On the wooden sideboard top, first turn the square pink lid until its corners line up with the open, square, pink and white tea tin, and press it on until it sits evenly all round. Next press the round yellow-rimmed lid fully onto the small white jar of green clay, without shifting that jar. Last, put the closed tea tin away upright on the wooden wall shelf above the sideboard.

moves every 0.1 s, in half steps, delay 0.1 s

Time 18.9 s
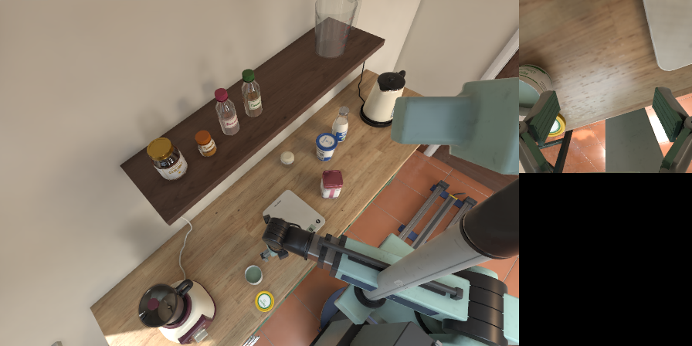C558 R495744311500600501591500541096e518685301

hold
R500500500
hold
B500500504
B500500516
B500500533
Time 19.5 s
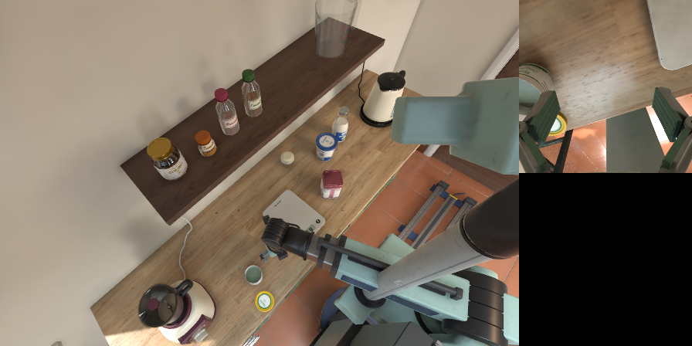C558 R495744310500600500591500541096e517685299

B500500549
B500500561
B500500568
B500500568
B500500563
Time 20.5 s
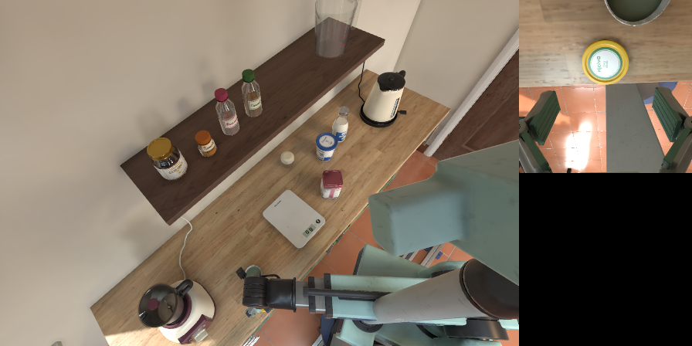C558 R481744271500600500572500570096e506685269

hold
hold
hold
R500514502
R498530502
R497554506
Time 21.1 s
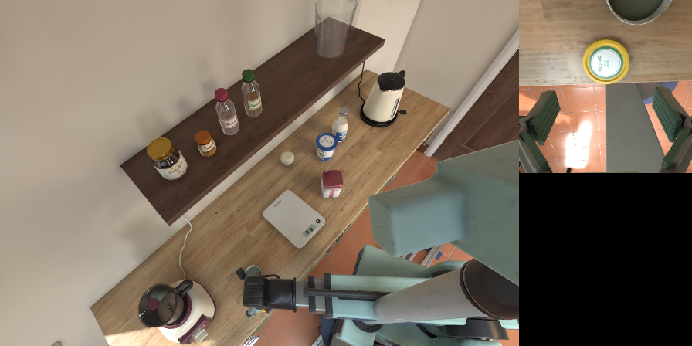C558 R481745271500600500572500570096e506687270

R495570506
R495576508
R495570506
R498556504
R500542502
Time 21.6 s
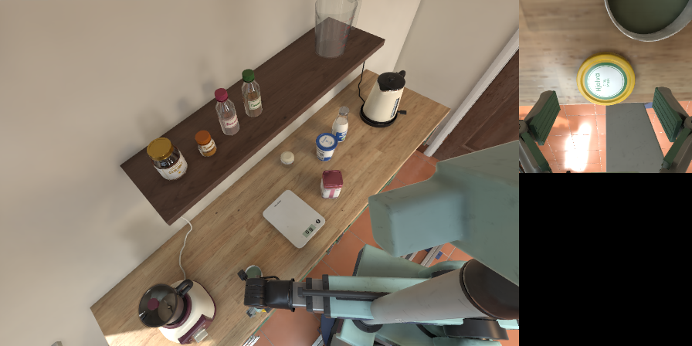C558 R480759273500600500572500570096e505698271

R500526502
hold
R500504500
R500500500500500500460
hold
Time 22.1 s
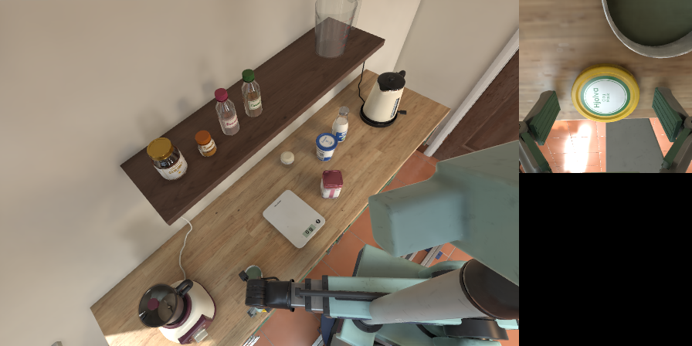C558 R480763273500600500572500570096e504701271

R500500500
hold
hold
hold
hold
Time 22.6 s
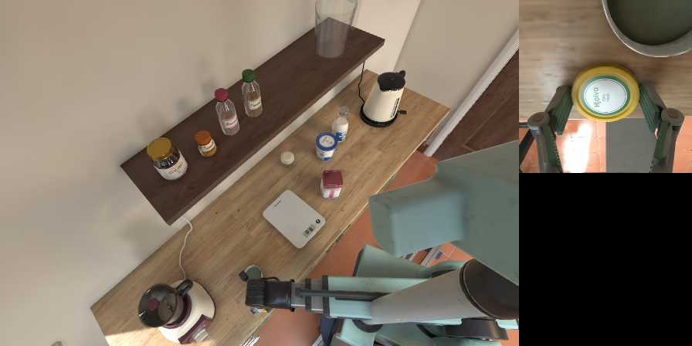C558 R480763273500600500572500570071e504700271

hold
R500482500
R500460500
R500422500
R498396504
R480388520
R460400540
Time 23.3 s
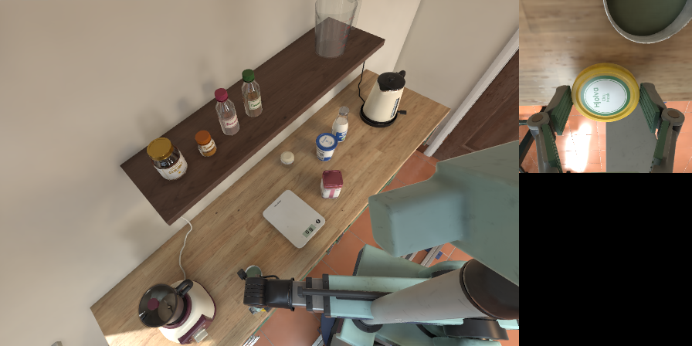C558 R480750273500600500572500570072e504689271

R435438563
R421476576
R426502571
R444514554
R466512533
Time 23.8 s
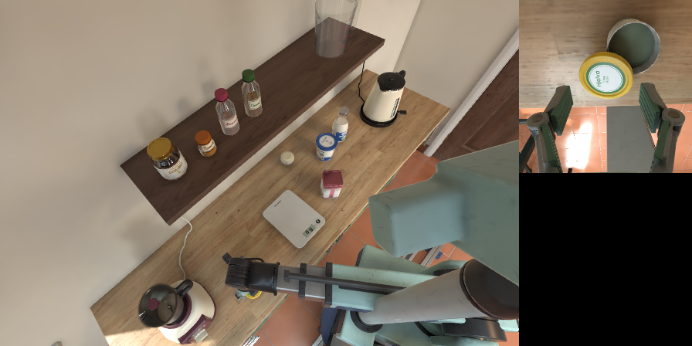C558 R467741285501600499572500570072e491683282

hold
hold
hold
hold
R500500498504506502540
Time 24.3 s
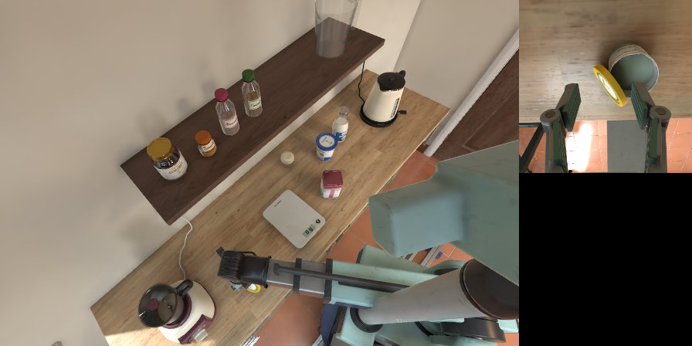C558 R464742288500600500572500570056e489684284

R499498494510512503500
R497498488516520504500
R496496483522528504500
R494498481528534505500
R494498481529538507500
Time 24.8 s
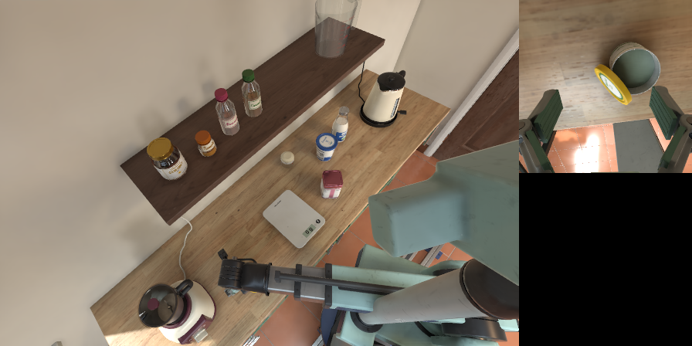C558 R464742286499599511581495558096e489684277

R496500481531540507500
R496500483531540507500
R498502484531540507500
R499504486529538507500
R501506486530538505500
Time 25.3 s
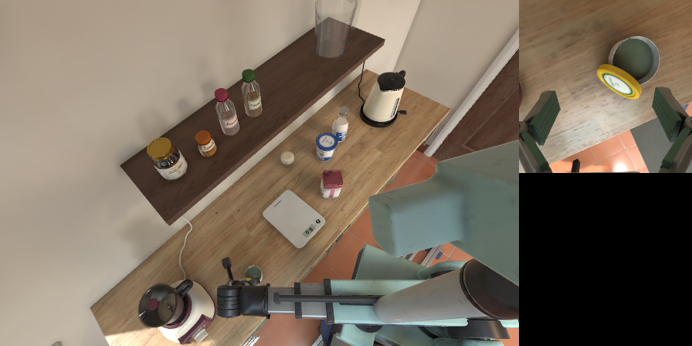C558 R463742282500595532594489532096e488687264

R501508486530538505500
R501508486532540505500
R503510488531540507500
R505512490531540507500
R505514490531540507500
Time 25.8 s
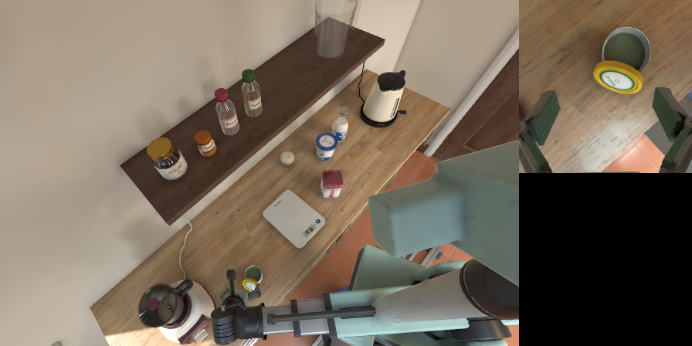C558 R464744280508586551599490503096e484692253

R507514491532540505500
R507516491530538505500
R509518493530538505500
R509518495527534507500
R507514495524528505500
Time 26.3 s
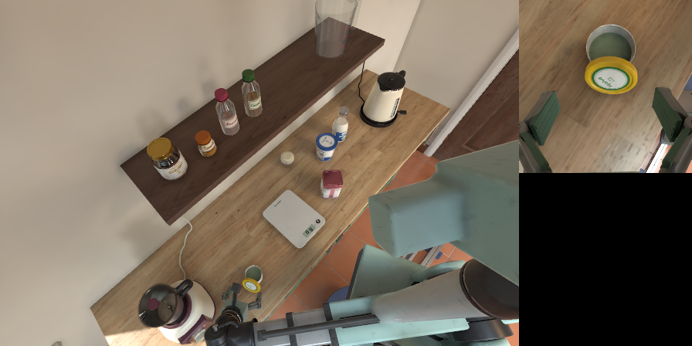C558 R466748278521573565596497472096e479701245

R506510497516522504500
R504506498
R502504500504506500500
hold
hold
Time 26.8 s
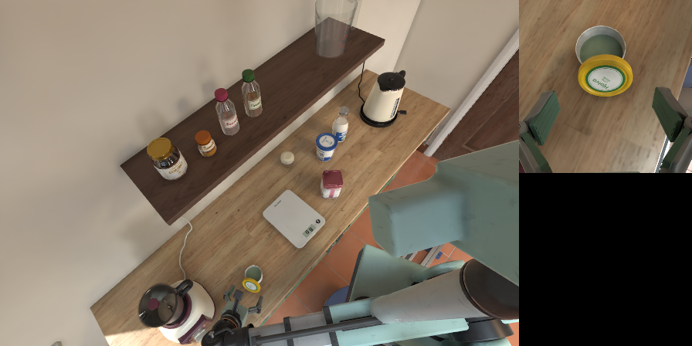C558 R466749278525570567594500465096e476704243

hold
R503510508
R508522519500502500500
R511532529
R512536536
R511534533
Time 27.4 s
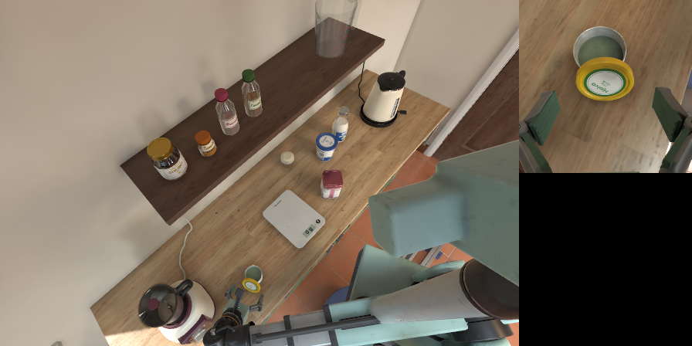C558 R468753282526569567593500464096e477708247

R511528527
R506518517
hold
hold
R500500500500500500460
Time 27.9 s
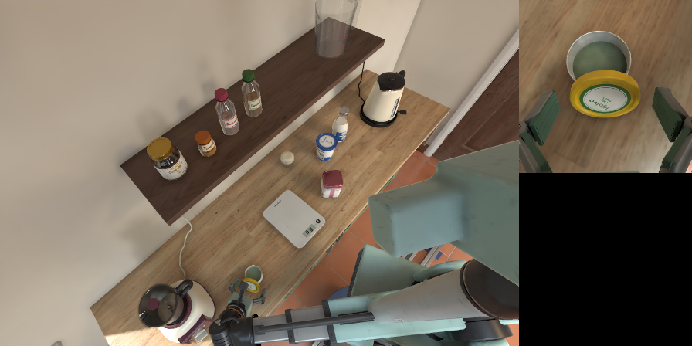C558 R469756285526569567593500464096e478711250

R500500500
hold
hold
hold
hold
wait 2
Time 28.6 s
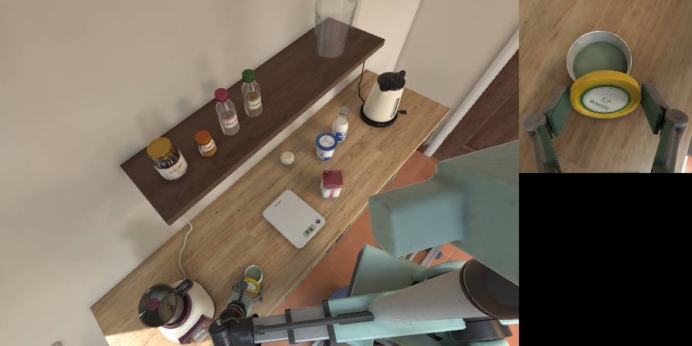C558 R469756285526569567593500464071e478711250

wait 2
R498486496
R497472492498498500500
R495466489488494501500
R495470491478488500500
R496478498466482500500
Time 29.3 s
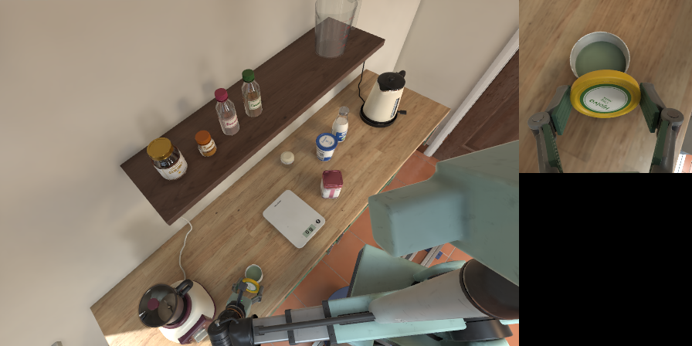C558 R468752284524572565594499466071e479705250

R496478500460478502500
R496480502458476502500
R496478502456476501500
R496480504456476501500
R495482506456476501500
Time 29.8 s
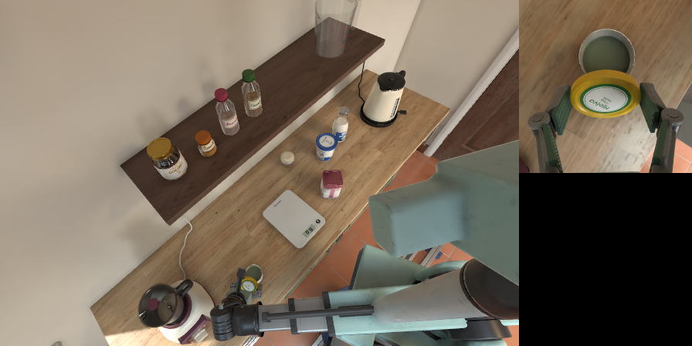C558 R467748284516587546598492482071e484694260

R495484508456474501500
R493486509456474501500
R491488511456476501500
R491490511456476501500
R489492513456476501500
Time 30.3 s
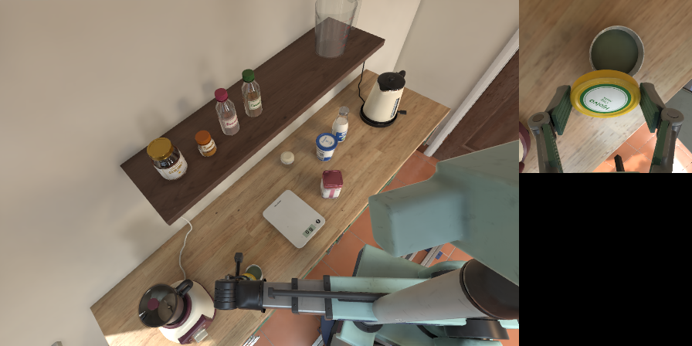C558 R466745286509598516599490504071e486687274

R488494515456476501500
R488496517456476501500
R488496519456476501500
R490496519458476502500
R490496517460478502500
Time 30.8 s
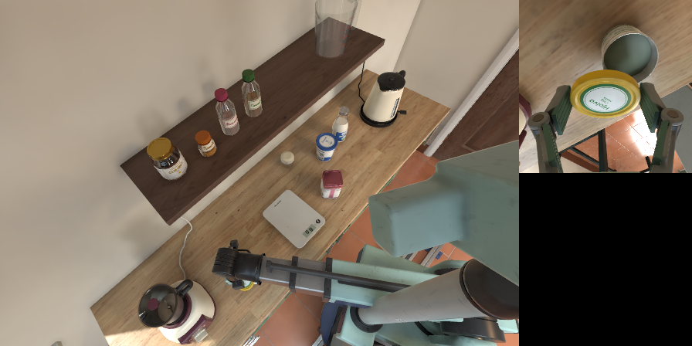C558 R464744289508599487597495523071e483686291

R493496513468482501500
R493496509476488499500
R495498506486492499500
hold
hold
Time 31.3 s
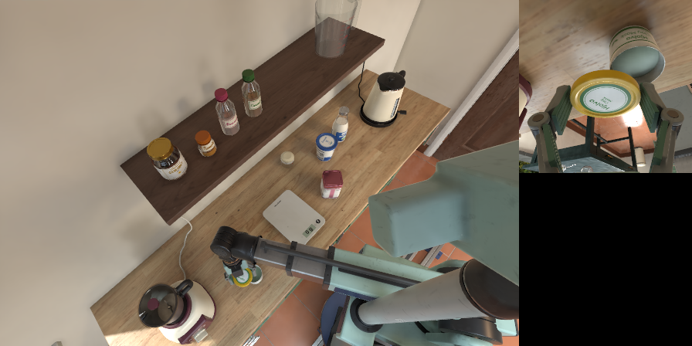C558 R462743291510595472595500532071e481688300

hold
hold
R515506506
R531514513
R548522519
R552526522
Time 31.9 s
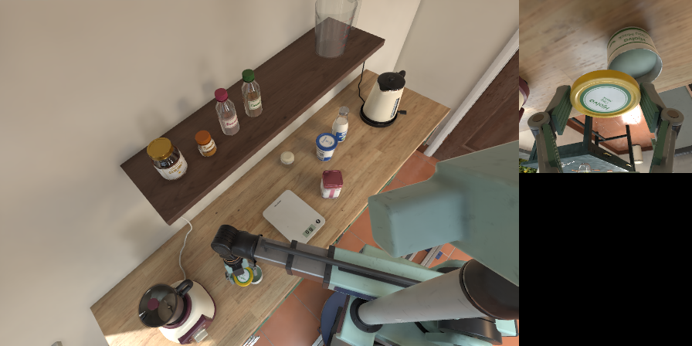C558 R466745293510595471595500533071e484689301

R540530516
R523532509500500500500
R508530505
R502524502
R500516502
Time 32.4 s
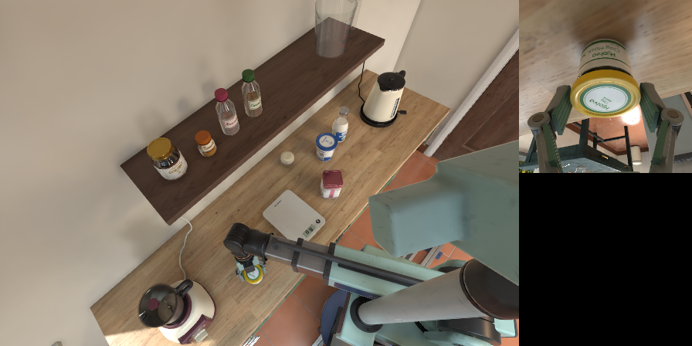C558 R471751295510595471595500533071e489694303

R500508500
hold
hold
R500504500
R500508500
R500512500
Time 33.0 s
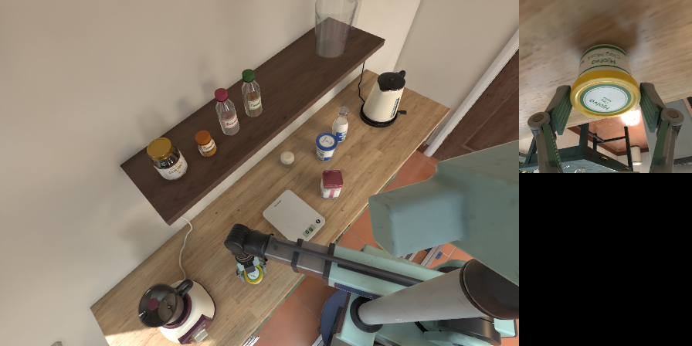C558 R471752295510595471595500533071e489695303

R500514498
R500518498
R500520498
R500520498
hold
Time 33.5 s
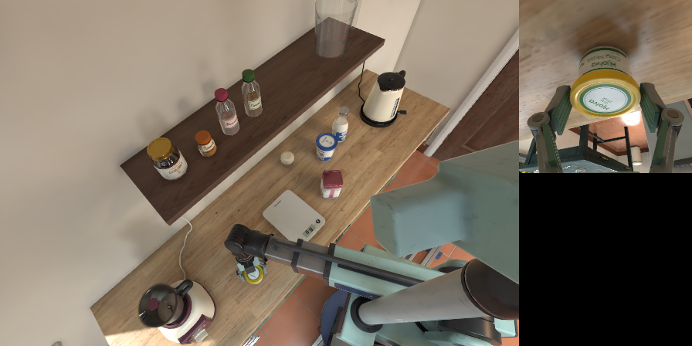C558 R471753295510595471595500532072e489696303

hold
hold
R500502500
R500494500
R500488500
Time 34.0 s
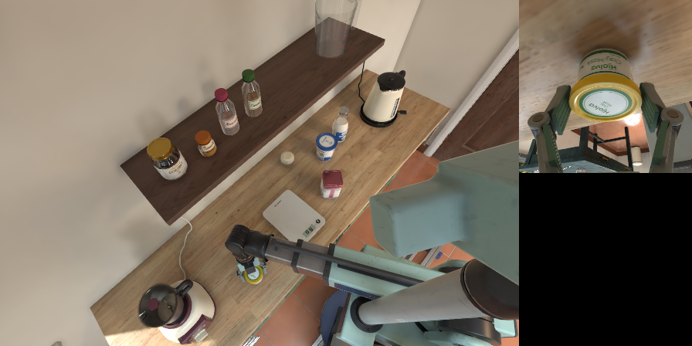C558 R471754295510595471595500532071e489697303

R500484500
R502484500
hold
hold
hold
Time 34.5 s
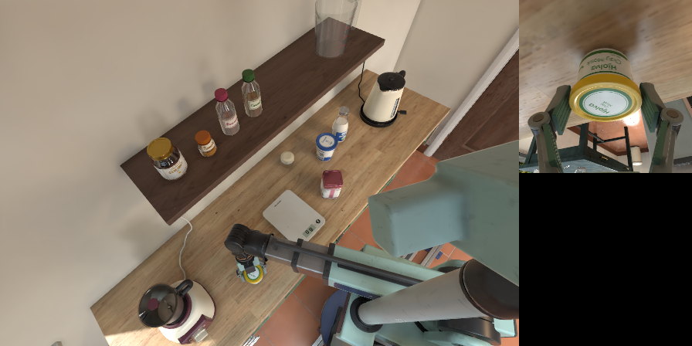C558 R471752295510595471595500533071e489695303

hold
R498504498
R496510496
R496514496
R496512498
R498508500
R500504500500500500525
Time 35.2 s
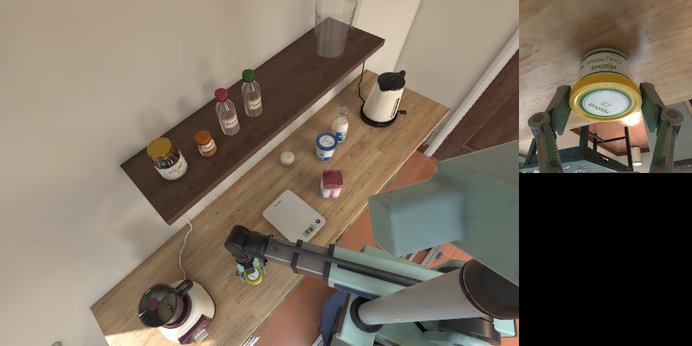C558 R471754294510595471595500533071e489696303

hold
hold
hold
hold
hold
